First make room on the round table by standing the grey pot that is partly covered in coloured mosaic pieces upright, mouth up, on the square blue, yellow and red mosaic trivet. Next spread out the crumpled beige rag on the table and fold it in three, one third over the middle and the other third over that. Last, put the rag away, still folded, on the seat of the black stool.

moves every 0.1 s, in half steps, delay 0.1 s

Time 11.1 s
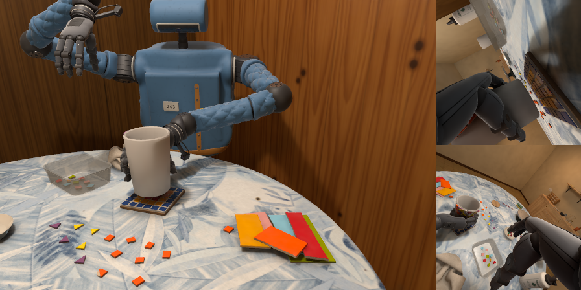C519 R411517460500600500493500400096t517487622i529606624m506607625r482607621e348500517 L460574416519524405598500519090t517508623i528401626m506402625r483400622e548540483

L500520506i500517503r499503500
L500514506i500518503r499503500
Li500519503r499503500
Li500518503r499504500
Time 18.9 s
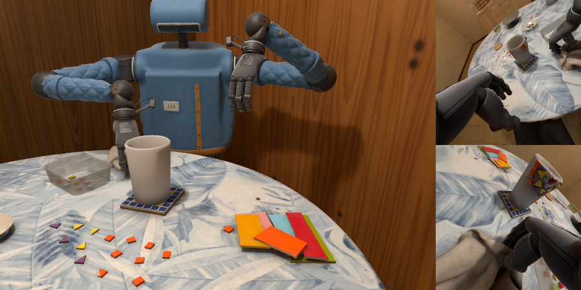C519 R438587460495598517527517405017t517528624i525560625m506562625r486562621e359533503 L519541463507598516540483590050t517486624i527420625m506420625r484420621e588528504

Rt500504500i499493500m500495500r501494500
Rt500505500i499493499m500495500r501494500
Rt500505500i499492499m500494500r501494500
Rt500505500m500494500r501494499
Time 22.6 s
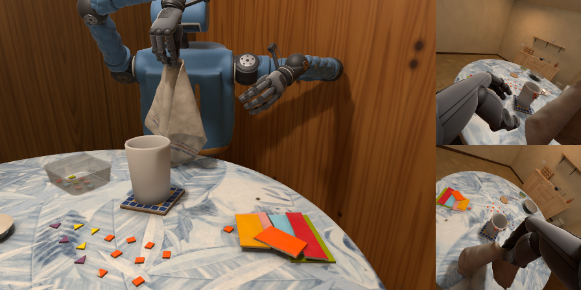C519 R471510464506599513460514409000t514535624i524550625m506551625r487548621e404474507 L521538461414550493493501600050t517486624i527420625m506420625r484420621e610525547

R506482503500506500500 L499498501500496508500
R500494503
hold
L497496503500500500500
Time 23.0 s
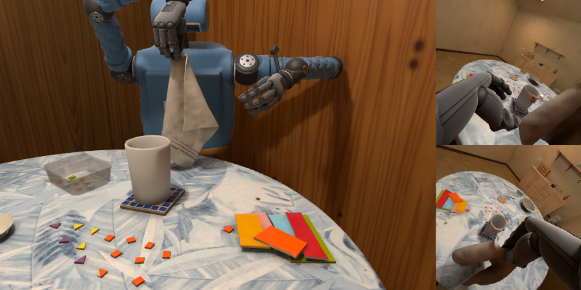C519 R473508464506599513457514411000t514535624i524550625m506551625r487548621e408473508 L521538461411545491490501600050t517486624i527420625m506420625r484420621e611523550

hold
hold
hold
R497498503
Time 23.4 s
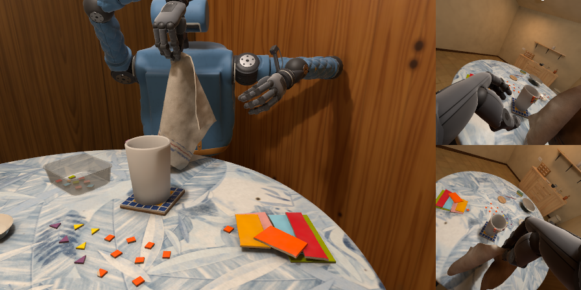C519 R473508464506599513457514411000t514535624i524550625m506551625r487548621e408473508 L521538461411545491490501600050t517486624i527420625m506420625r484420621e611523550

hold
hold
hold
hold
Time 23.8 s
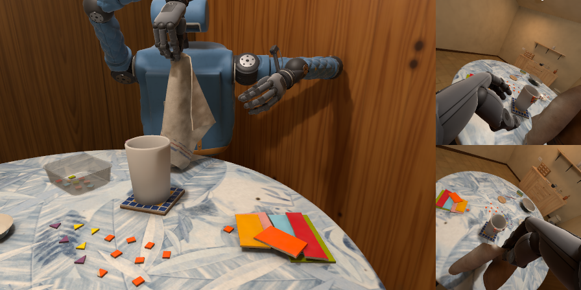C519 R473508464506599513457514411000t514535624i524550625m506551625r487548621e408473508 L520538461411545491490501600050t517486624i527420625m506420625r484420621e611523550

hold
hold
hold
hold
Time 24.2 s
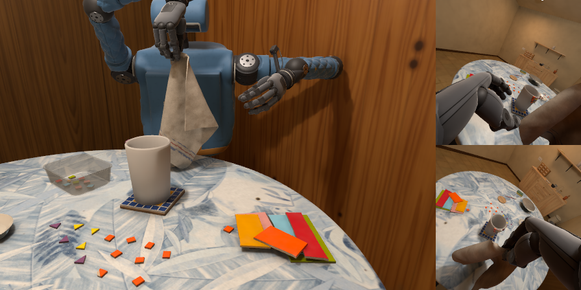C519 R473508464506599513457514411000t514535624i524550625m506551625r487548621e408473508 L520538461411545491490501600050t517486624i527420625m506420625r484420621e611523550

hold
hold
hold
hold
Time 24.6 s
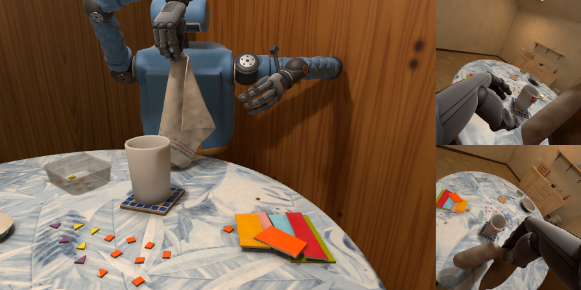C519 R473508464506599513457514411000t514535624i524550625m506551625r487548621e408473508 L520538461411545491490501600050t517486624i527420625m506420625r484420621e611523550

hold
hold
hold
hold
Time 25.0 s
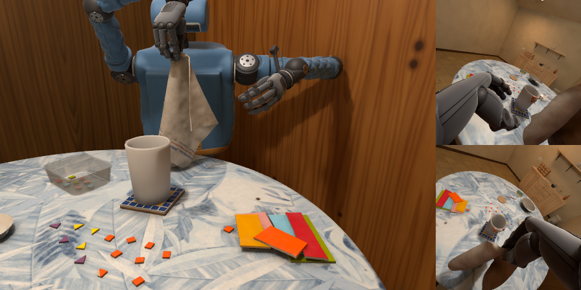C519 R473508464506599513457514411000t514535624i524550625m506551625r487548621e408473508 L520538461411545491490501600050t517486624i527420625m506420625r484420621e611523550

hold
hold
hold
hold
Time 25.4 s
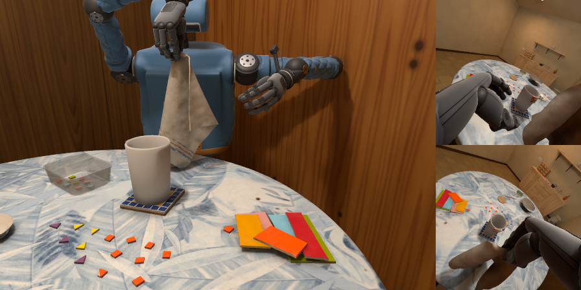C519 R473508464506599513457514411000t514535624i524550625m506551625r487548621e408473508 L520538461411545491490501600050t517486624i527420625m506420625r484420621e611523550

hold
hold
hold
hold
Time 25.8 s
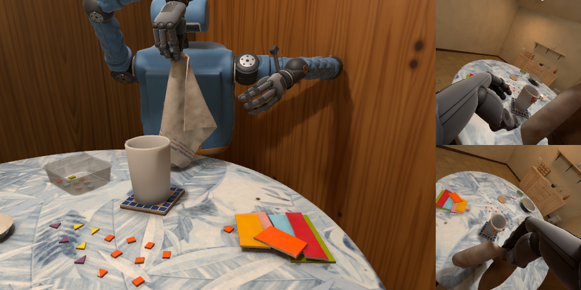C519 R473508464506599513457514411000t514535624i524550625m506551625r487548621e408473508 L520538461411545491490501600050t517486624i527420625m506420625r484420621e611523550

hold
hold
hold
hold
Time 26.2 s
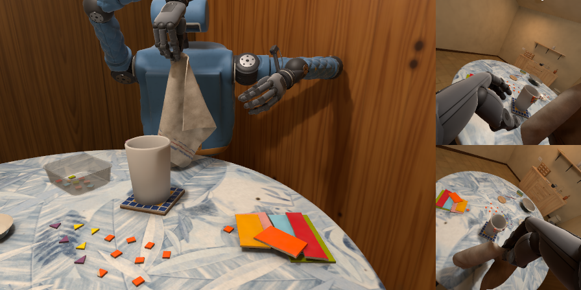C519 R473508464506599513457514411000t514535624i524550625m506551625r487548621e408473508 L520538461411545491490501600050t517486624i527420625m506420625r484420621e611523550

hold
hold
hold
hold
